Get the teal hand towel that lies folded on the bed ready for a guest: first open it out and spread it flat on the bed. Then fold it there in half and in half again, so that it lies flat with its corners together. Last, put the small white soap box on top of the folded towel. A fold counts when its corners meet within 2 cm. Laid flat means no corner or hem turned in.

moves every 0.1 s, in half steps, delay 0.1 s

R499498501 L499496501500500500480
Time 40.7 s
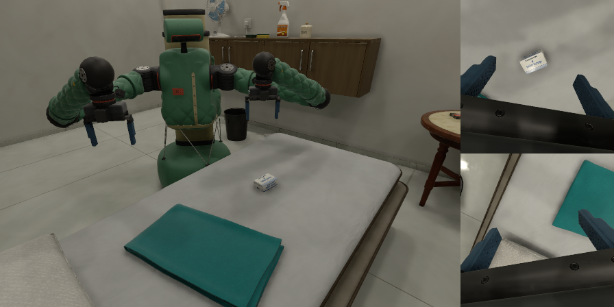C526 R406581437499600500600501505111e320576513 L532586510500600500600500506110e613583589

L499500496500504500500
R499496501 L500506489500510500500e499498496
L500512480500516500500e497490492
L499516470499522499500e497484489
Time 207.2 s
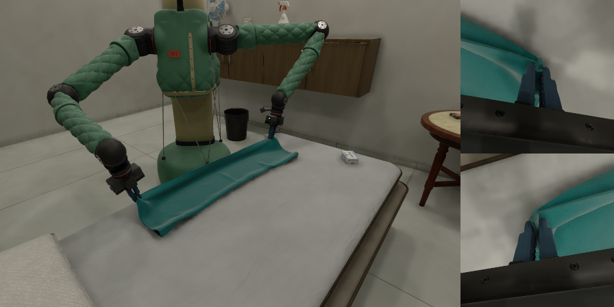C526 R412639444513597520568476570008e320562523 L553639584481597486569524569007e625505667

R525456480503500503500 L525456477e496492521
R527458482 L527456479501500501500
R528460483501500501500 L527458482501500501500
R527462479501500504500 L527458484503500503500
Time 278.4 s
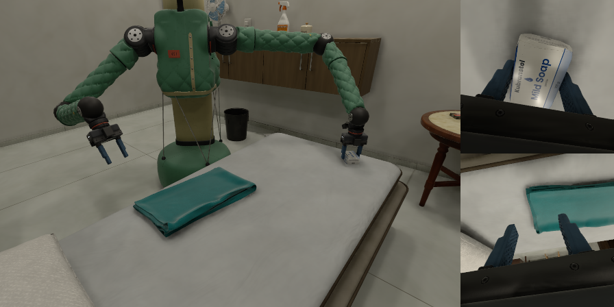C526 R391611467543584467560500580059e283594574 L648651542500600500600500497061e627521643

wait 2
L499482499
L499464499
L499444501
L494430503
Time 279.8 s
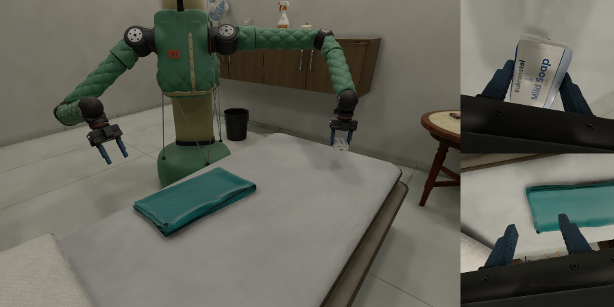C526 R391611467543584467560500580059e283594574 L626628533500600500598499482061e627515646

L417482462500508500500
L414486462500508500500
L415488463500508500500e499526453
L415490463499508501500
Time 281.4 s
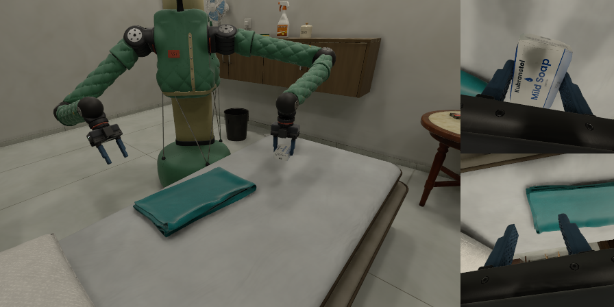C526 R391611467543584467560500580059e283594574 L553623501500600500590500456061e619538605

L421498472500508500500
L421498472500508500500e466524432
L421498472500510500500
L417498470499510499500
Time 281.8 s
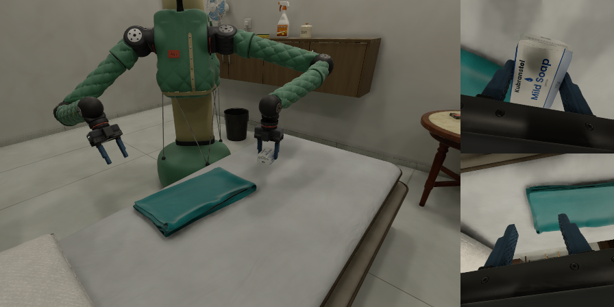C526 R391611467543584467560500580059e283594574 L535623494500600500587500450061e612544591

L415498472499510499500
L418498472499508501500
L415500469499508501500
L415504469500510500500e445524431
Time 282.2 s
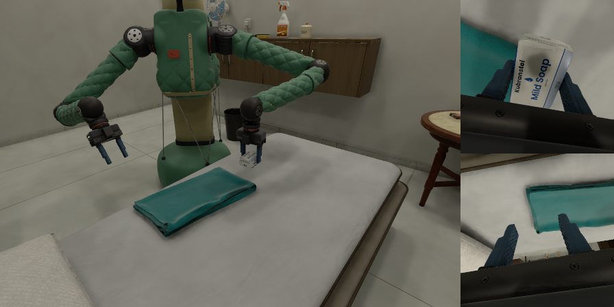C526 R391611467543584467560500580059e283594574 L519623489500600500583499444061e603550578

L414506467500510500500e441522429
L415506466500510500500e438524432
L414508470500510500500e436526436
L410506472499510501500e432522435
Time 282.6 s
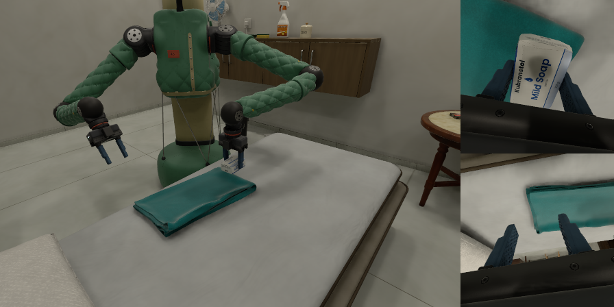C526 R391611467543584467560500580059e283594574 L499626480500600500578500438061e592554563

L414506473497510500500
L415508474499512499500
L418512474500514500500
L421516474499514501500
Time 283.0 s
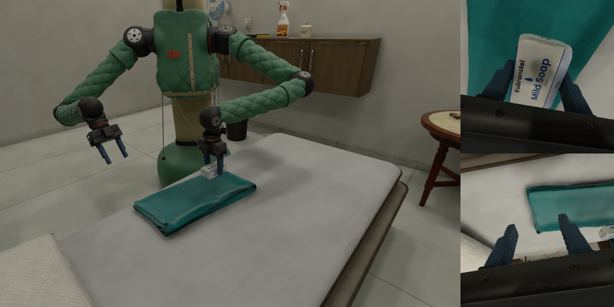C526 R391611467543584467560500580059e283594574 L479628474500600500573499432061e578559551

L438528477499510501500
L456538482
L473538487
L484532493e472516489
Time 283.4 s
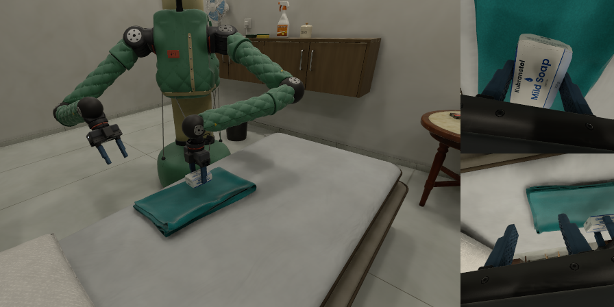C526 R391611467543584467560500580059e283594574 L466634469500600500568500427061e566563543

L494520497
L497510500
L500508503500502500500
L501510501
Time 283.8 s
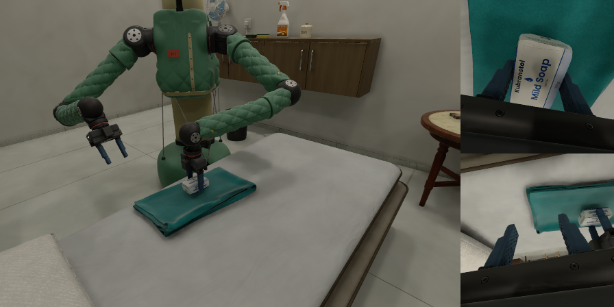C526 R391611467543584467560500580059e283594574 L463640467500600499568500427061e563565542

L501512499
L501512499
L503510500
L501510501
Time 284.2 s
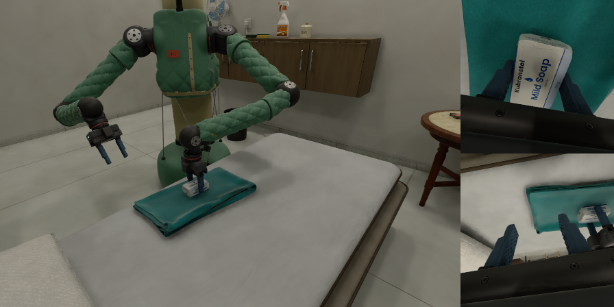C526 R391611467543584467560500580059e283594574 L463643467500600500567500426061e562567542

L500506500
L500504500
L501500501
hold
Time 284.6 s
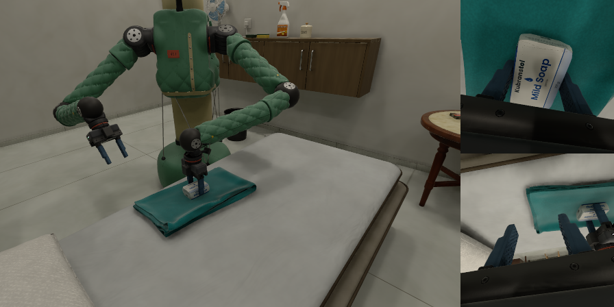C526 R391611467543584467560500580059e283594574 L463646467500600500567500426061e562568543

hold
hold
L501500501500500500534
hold
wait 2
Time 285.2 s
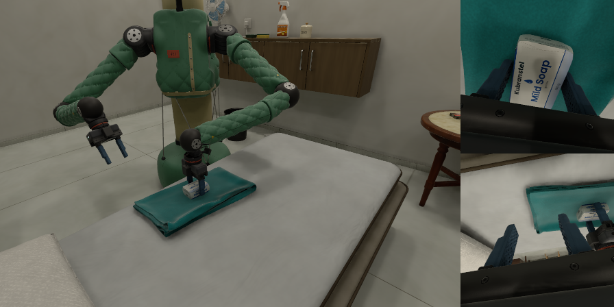C526 R391611467543584467560500580059e283594574 L463646467500600499567500426069e562568543

hold
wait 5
L503496503
hold
L501498501
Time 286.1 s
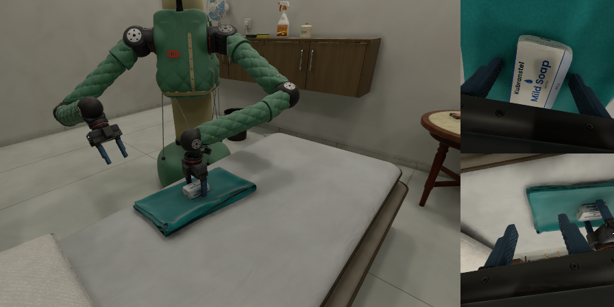C526 R391611467543584467560500580059e283594574 L464646467500600500567500426095e562568543

hold
hold
L500482500
L499464501
L497446500
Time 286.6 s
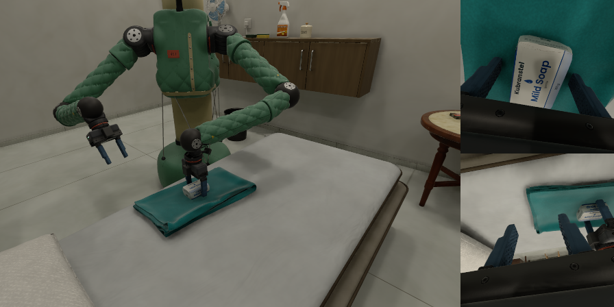C526 R391611467543584467560500580059e283594574 L463645467500600500567500426095e562568543

L496432501e501474487
L500418506e508466489
L507416516e516468496
L520426531
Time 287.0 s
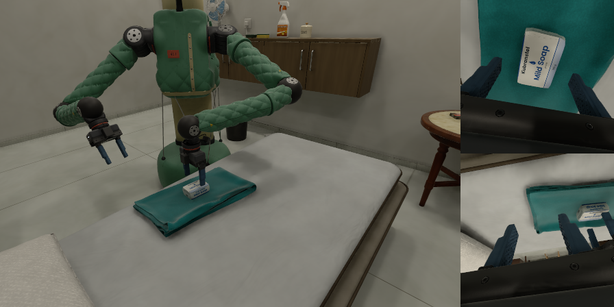C526 R391611467543584467560500580059e283594574 L463631468500600499567499426095e564561541

L528440548
L538448561
L544452567500498500500
L549460569500496500500
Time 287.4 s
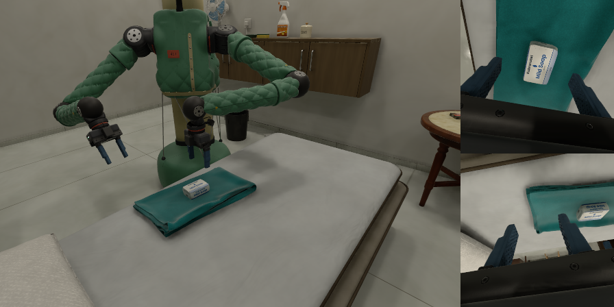C526 R391611467543584467560500580059e283594574 L467619475500600499567499426095e574556546

L549466569503492500500
L548472574503486500500e552486547
L545474574500482500500e551484548
L544476575500482500500
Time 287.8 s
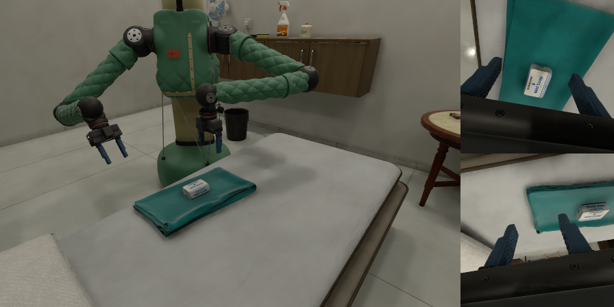C526 R391611467543584467560500580059e283594574 L479610492500600499572499430095e587552557

L545478574501482501500
L545480571503482500500
L547482569501480499500
L547486572500482500500
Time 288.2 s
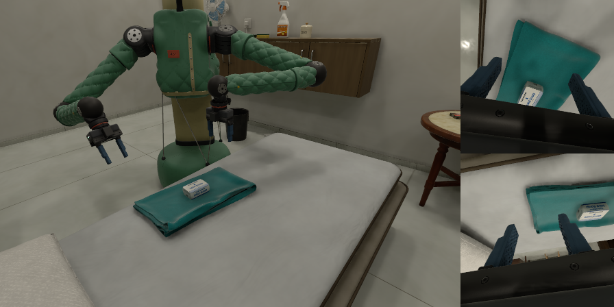C526 R391611467543584467560500580059e283594574 L489605508500600499581500441095e598549569

L548490574500482500500
L547492575501482499500
L544494575503484500500e540478565
L540494571501486501500e537476565
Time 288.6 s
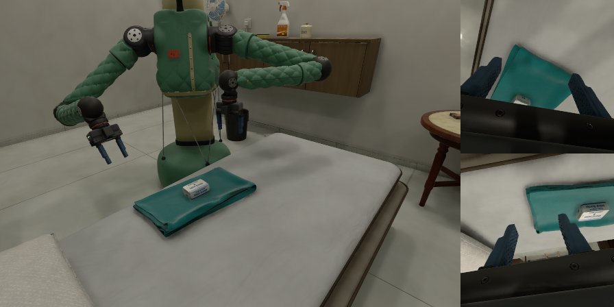C526 R391610467543584467560500580059e283594574 L498603522500600499588499452095e608545584

L535492561500486500500e532476558
L530494550500490500500e523484548
L523496537500494500500
L511496520501496499500
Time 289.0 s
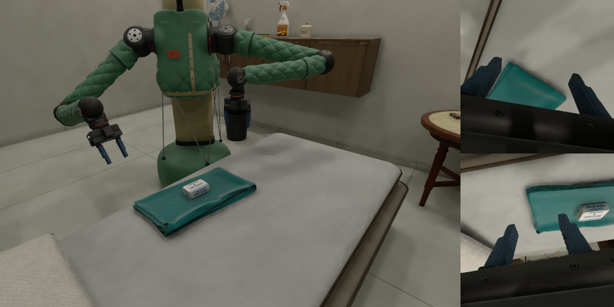C526 R391611467543584467560500580059e283594574 L507602537500600499592500462095e616540598

hold
hold
L499498501
R499496501
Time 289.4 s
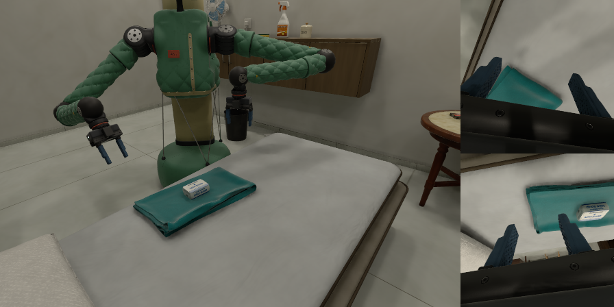C526 R391611467543584467560500580059e283594574 L508602539501600500593499463095e617539601

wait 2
L497498500
hold
L499498501
hold
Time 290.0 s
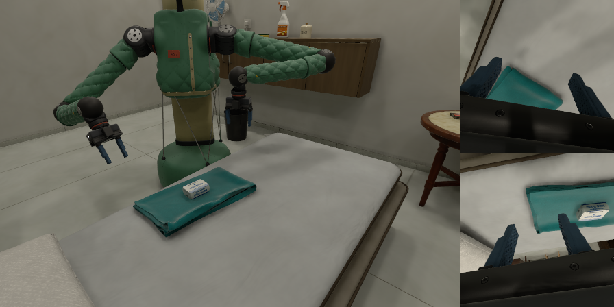C526 R391610467543584467560500580059e283594574 L508602539501600500593499463095e617539600

hold
hold
hold
hold
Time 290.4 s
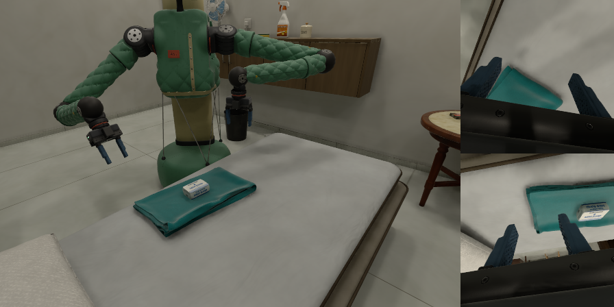C526 R391610467543584467560500580059e283594574 L508602539501600500593499463095e617539600

hold
hold
hold
hold
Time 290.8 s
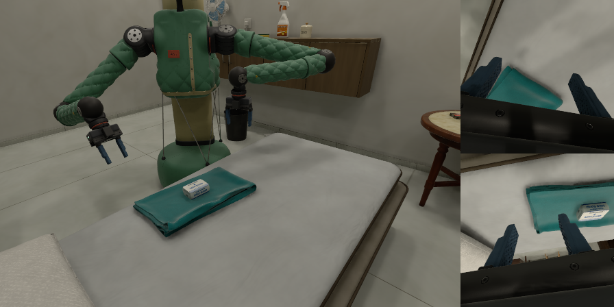C526 R391610467543584467560500580059e283594574 L508602539501600500593499463095e617539600

done
